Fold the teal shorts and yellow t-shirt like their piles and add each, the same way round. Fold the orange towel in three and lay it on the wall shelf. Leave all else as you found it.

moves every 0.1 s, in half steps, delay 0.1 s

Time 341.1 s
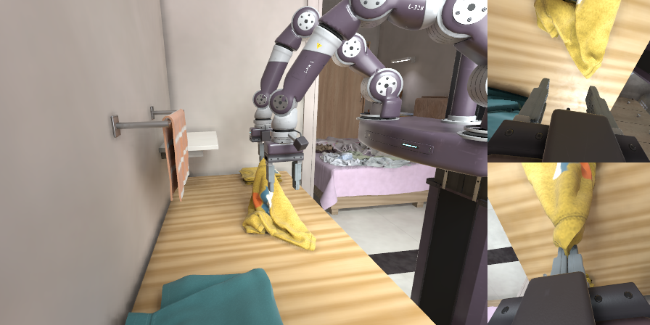C516 R515567491500600500401500485005e550451485 L523567419500600500599500515060e566459403

hold
L502502499500500500500
hold
R503502496 B500499500
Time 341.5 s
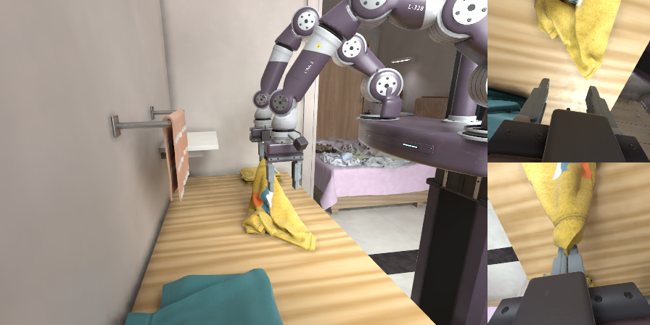C516 R515567491500600500401500485005e550451485 L523567419500600500599500515060e566459403

R503502492 B500497500
R504502487 B500494500
R505502484 B501492500
R506502481 B501490499
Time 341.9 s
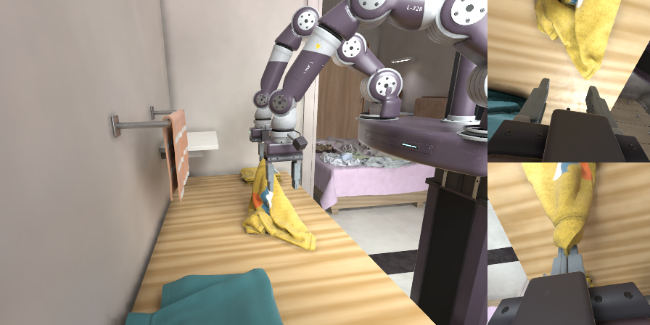C516 R515567490500600500401500485005e550450485 L523567421500600500599500515060e566459406

R505502475 B500488499
R506500472 B500486500
R508500471 B501486500
R507500469 B501485499
